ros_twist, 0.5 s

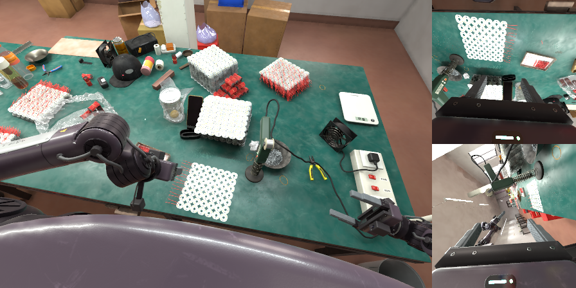R 355 -336 964, 22 98 1, -26 7 -96, 102. L 337 215 1025, 43 -1 -90, 4 100 1, 75. Base. Head 12 58. Camera 121 13 1566, 52 11 -85, 21 -98 0

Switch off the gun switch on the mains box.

right_twist: {linear: {x: 0.000, y: -0.002, z: -0.001}, angular: {x: 0.00, y: 0.00, z: 0.00}}
right_gripper: {position: 0.102}
left_twist: {linear: {x: 0.000, y: -0.004, z: 0.001}, angular: {x: 0.00, y: 0.00, z: 0.00}}
left_gripper: {position: 0.075}
cmd_vel: {linear: {x: 0.012, y: -0.175}, angular: {z: 0.004}}
head: {pan: 0.00, tilt: 0.00}
